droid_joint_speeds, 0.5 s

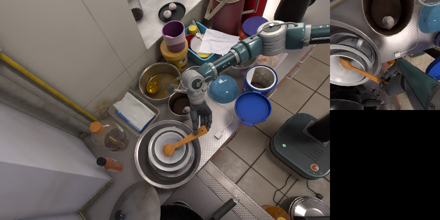R joints 51 62 -44 52 -77 78 -51, 613 -468 193, 72 60 -35, -43 -1 -90, 2, tips 16 34 124, 21 52 126, 3 51 125, -12 48 122, -27 50 110. Torso joints 780. Camera 773 -280 1017, -15 -40 -90, -70 69 -18

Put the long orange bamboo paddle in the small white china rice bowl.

[0.00, 0.00, 0.00, 0.00, 0.00, 0.00, 0.00, 0.63, -0.002, -0.036, 0.002, -0.001, 0.041, -0.001, 0.000, 0.036, 0.002, 0.000, 0.040, 0.000, 0.000, 0.037, 0.000, 0.000]
